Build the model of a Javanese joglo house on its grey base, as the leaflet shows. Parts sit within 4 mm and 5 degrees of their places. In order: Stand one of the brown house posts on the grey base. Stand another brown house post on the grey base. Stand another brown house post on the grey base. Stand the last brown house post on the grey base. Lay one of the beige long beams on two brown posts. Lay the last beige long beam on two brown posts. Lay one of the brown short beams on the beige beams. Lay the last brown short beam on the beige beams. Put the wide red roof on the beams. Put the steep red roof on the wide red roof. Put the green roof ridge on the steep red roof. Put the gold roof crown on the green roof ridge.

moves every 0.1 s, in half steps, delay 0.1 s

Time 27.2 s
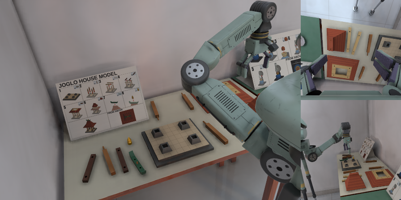C532 R596618471500600500409500457120e527595427

hold
B505501500
B518504500
B534507499
B545509499
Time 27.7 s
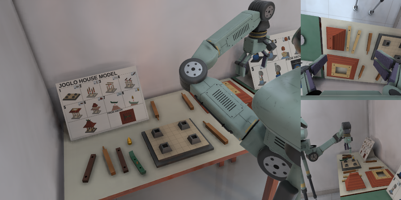C532 R594618475500600500409500458120e525595430

B545510499
B537508500
B521504500
hold
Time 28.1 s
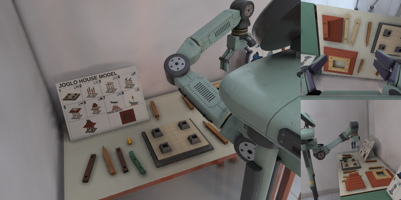C532 R582619490500600500409500458120e514595445

hold
hold
hold
hold
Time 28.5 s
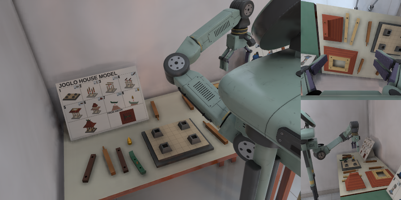C532 R583618490500600500409500458120e513595446

hold
hold
R487512510500500500460
R475524524500494500460e486498486
R457542541500474500460e480490475
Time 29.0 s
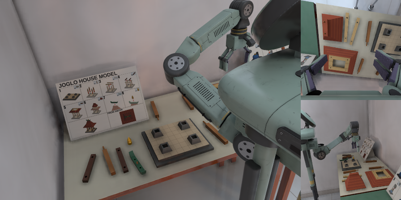C532 R582619490500600500409500458120e513596446

R446554553502452501460e479498478
R448552552504438502460
R459540542504434502460
R469532535503432503460e494508500
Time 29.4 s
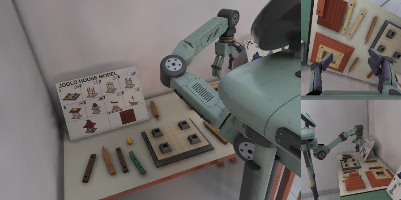C532 R572629500499600500426500432092e509595442

R473532534501430503463e498510506
R473532534501434503500e500504504
R472530532501434503500
R472528532501432503500
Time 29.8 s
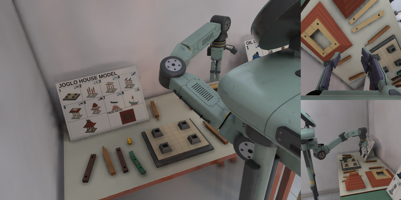C532 R565636508497600500469499405055e508596442

R472528532501430503500
R472530532501434503500
R471532534501432503500
R473532534501434503500
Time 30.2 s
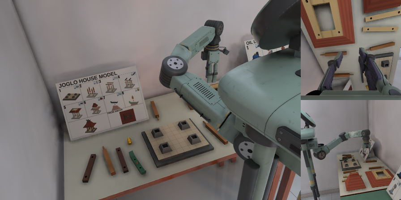C532 R559643515496600498519499402046e510596444

R471532534500432504500
R469532533498432504500
R468532530499434502500
R470534531499432502500
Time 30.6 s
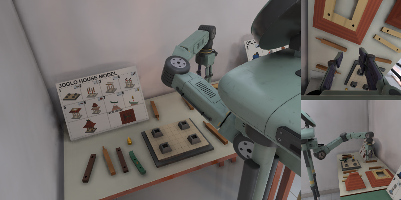C532 R553650522495600495564499424046e512598447

R470532531499432502500
R473532530499434502500
R472534532499434502500
R469536535499432502500
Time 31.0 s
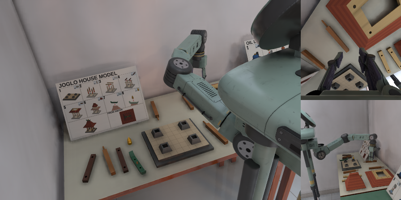C532 R546657529497600492593499464046e514601450

R465540538499434502500
R457544543500446500500
R455546546500460500500
R463538537500476500500e527524524
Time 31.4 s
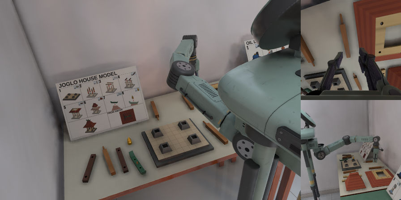C532 R539665537501599490599500511046e518607455

R478524523e520512515
hold
R498502504
hold
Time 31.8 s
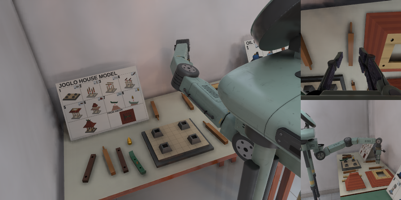C532 R533671542503599490598500521046e522611459

R500500500
hold
hold
hold
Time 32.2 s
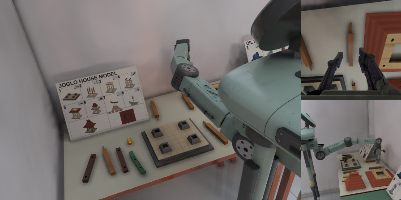C532 R533671542502599490598500521046e522611459

R501514498
R502530496
R502552494
R502564496
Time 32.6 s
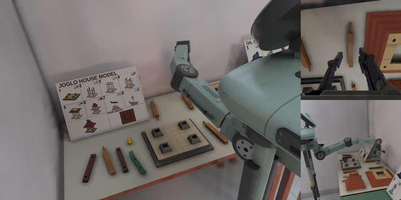C532 R533674542502599490598500521046e521612458

R502560496
R500544496500500500500
R500526496
R500512500500500500460
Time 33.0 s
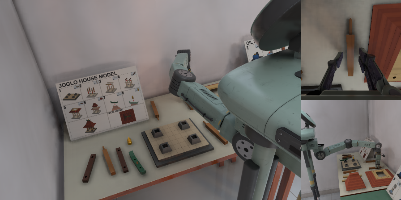C532 R534686541502599490598500521046e519617458

R500506500500500500460
R501504498500500500460
R501502498500500500462
hold
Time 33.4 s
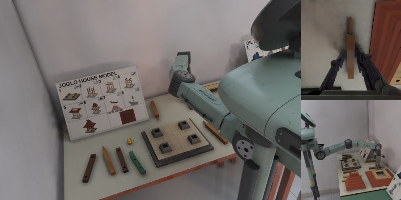C532 R534688541502599490598500521031e518618458

hold
hold
hold
hold
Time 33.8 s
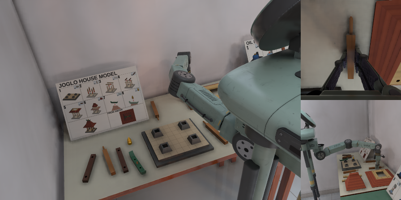C532 R534688541502599490598500521020e518618458

R498492499
R499482497
R499460497
R497444497
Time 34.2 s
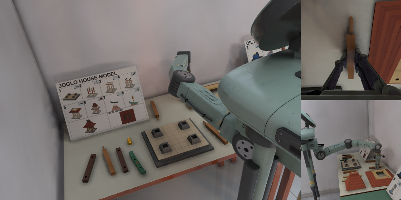C532 R534686540502599490598500521019e518617458

R498448499
R500466500
R502484501
hold
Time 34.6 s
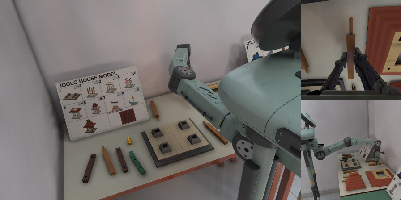C532 R533676540502599490598500521019e519613457

R500500500
hold
R499498497
R491492485
R481484468502502501500
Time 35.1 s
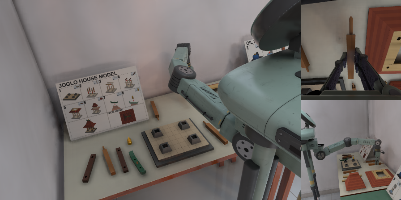C532 R533676540502599490598500521019e519612457

R462472445513512501500
R448462427524524504500
R444462421536534502500e390460362
R449464429544542499500e391496349
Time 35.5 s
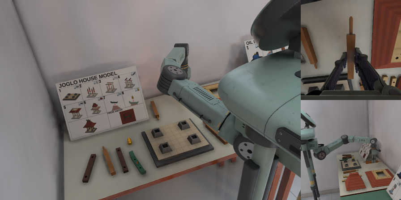C532 R526670530499600499599501512019e505604443

R454468438547546496500e403522346
R458470439547548491500
R462470439547548487500
R467470439545546484500
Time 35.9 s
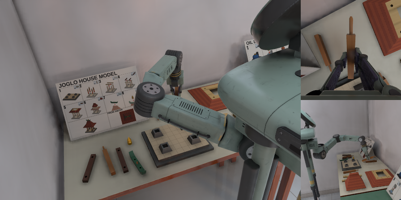C532 R516663515507595532598500480019e484606410

R464470440545546480500
R463470442544546477500
R460474438542546472500
R459478436539546468500
